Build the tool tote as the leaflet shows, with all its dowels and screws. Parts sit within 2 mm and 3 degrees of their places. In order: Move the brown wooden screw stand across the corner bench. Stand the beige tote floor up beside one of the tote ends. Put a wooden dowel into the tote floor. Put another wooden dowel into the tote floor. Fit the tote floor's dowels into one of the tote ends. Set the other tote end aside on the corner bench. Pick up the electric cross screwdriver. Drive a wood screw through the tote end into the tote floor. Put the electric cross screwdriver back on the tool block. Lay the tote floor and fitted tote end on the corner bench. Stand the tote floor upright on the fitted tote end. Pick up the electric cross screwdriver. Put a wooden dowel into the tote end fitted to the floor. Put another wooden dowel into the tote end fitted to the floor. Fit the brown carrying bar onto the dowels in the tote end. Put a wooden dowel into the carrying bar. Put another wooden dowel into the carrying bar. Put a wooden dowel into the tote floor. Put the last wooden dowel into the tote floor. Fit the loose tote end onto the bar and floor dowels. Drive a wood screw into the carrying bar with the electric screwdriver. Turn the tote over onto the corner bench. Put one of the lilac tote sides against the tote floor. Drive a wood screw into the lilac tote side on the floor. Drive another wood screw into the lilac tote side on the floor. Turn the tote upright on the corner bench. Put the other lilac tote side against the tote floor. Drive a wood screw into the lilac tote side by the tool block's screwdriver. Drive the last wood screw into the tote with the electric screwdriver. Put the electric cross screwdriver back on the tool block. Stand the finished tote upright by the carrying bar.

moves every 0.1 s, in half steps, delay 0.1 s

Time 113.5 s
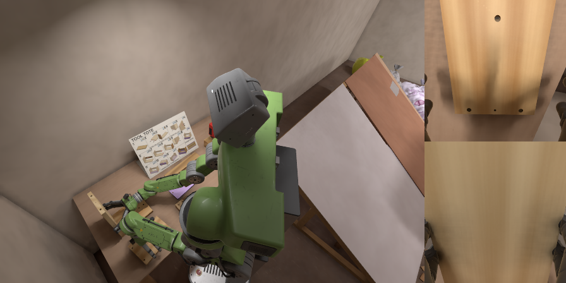C547 R372756349431503428428500569126t518424644i518576644m482576645r482424645e481713395 L420774327501600499582499442126t518587639i518413638m482413638r482587639e492698302

L504542500
L504526500
L502512500
hold
hold
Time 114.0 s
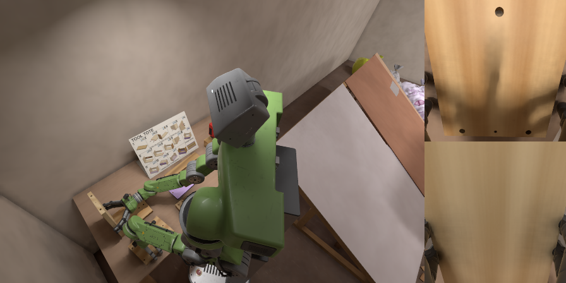C547 R372756349431503428428500569126t518424644i518576644m482576645r482424645e481713395 L420782327500600500582500442126t518587639i518413638m482413638r482587639e491701302

hold
Lt500494504i500505504m500504503r500494504
Lt500488507i500511507m500510507r500488507
Lt500488507i500512507m500511507r500488507
Lt500490504i500513505m500512506r500488505
Lt500505497i500512503m500513503r500502499
Lt500500499i500507503m500508503r500493503
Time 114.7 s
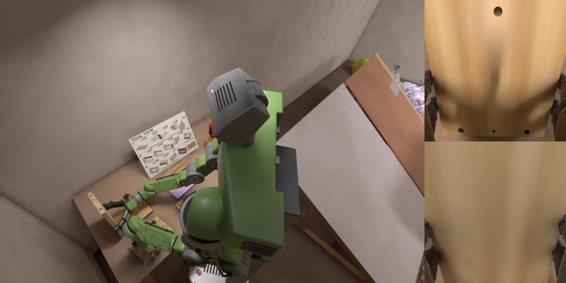C547 R372756349431503428428500569126t518424644i518576644m482576645r482424645e481713395 L420782327500600500581500442126t518577645i518422644m482422644r482578644e491701302

Rt499523506i501467508m501462508r501540508 Lt500487504i500522507m500522507r500475508
Lt500472508i500534507m500534507r500454509
Lt500470508i500540507m500540507r500450508
L502500500t500472507i500541506
Lm500541506r500453507
hold
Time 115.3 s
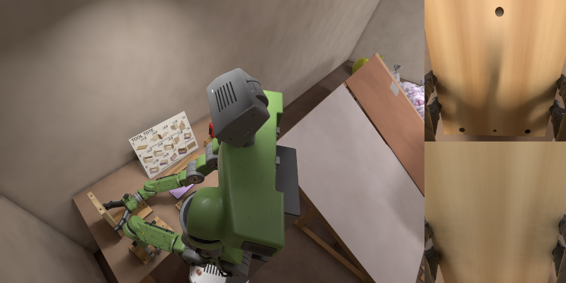C547 R372756349431503428428500569126t517424644i518576644m482576645r482424645e481713395 L420782327500600500581500442126t518577645i518426646m482426646r482577645e491701302

Lt500472506
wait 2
R502492500 L500486502
R502486500 L502470500
R506478501500498500500 L509452493
R512474499500494500500 L522442482
R528482501502488500500 L536442470
